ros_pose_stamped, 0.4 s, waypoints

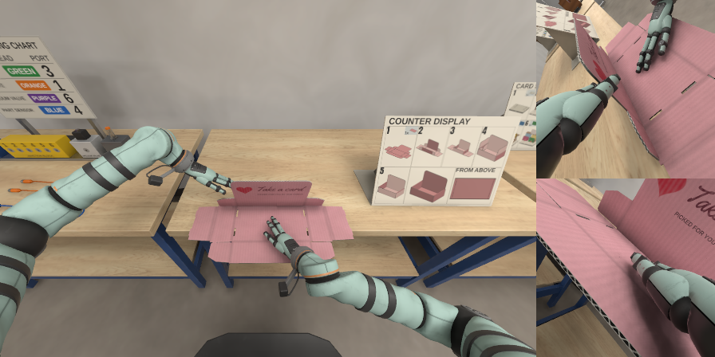R 391 -28 821, 22 26 -94, 91 31 29, 28, tips 46 87 63, 22 122 80, 3 133 80. L 510 182 953, 0 5 -100, -13 99 5, 26, tips 46 -87 63, 22 -122 79, 4 -129 86. Base. Head 0 37. Camera 142 1 1374, 72 0 -70, 0 -100 0
right_pose: {position: {x: 0.3910, y: -0.0277, z: 0.8214}, orientation: {x: 0.563, y: 0.808, z: 0.172, w: 0.016}}
right_gripper: {position: 0.0276}
right_thumb: {thumb_x: 0.0464, thumb_y: 0.0872, thumb_z: 0.0626}
right_index: {index_x: 0.0222, index_y: 0.1218, index_z: 0.0797}
right_middle: {middle_x: 0.0034, middle_y: 0.1330, middle_z: 0.0802}
left_pose: {position: {x: 0.5095, y: 0.1818, z: 0.9533}, orientation: {x: -0.063, y: 0.998, z: 0.024, w: 0.004}}
left_gripper: {position: 0.0256}
left_thumb: {thumb_x: 0.0462, thumb_y: -0.0875, thumb_z: 0.0626}
left_index: {index_x: 0.0220, index_y: -0.1224, index_z: 0.0789}
left_middle: {middle_x: 0.0041, middle_y: -0.1290, middle_z: 0.0859}
base: {forward: 0.0000, left: 0.0000, turn_left: 0.000}
head: {pan: 0.002, tilt: 0.649}

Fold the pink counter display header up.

right_pose: {position: {x: 0.3886, y: -0.0290, z: 0.8068}, orientation: {x: 0.569, y: 0.810, z: 0.141, w: -0.008}}
right_gripper: {position: 0.0117}
right_thumb: {thumb_x: 0.0467, thumb_y: 0.0874, thumb_z: 0.0628}
right_index: {index_x: 0.0192, index_y: 0.1058, index_z: 0.0937}
right_middle: {middle_x: -0.0004, middle_y: 0.1022, middle_z: 0.1049}
left_pose: {position: {x: 0.4651, y: 0.1827, z: 0.9525}, orientation: {x: -0.061, y: 0.992, z: 0.110, w: -0.006}}
left_gripper: {position: 0.0252}
left_thumb: {thumb_x: 0.0457, thumb_y: -0.0878, thumb_z: 0.0628}
left_index: {index_x: 0.0250, index_y: -0.1214, index_z: 0.0799}
left_middle: {middle_x: 0.0039, middle_y: -0.1282, middle_z: 0.0857}
base: {forward: -0.0001, left: 0.0000, turn_left: 0.000}
